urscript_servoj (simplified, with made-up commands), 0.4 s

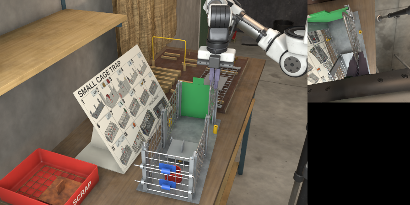R joints 19 112 -67 121 -59 97 12, 482 269 221, 0 0 -100, -99 -10 0, 3. Torso joints 574. Base. Camera 265 1237 732, 35 -78 -51, -92 -40 -2
servoj([0.3379, 1.9574, -1.1684, 2.1043, -1.0359, 1.6946, 0.2065])
rq_move(248)
set_torso([0.574])
set_base([0.000, 0.000, 0.0000])

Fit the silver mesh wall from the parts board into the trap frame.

servoj([0.3416, 1.9450, -1.1882, 2.1242, -1.0548, 1.6779, 0.2107])
rq_move(255)
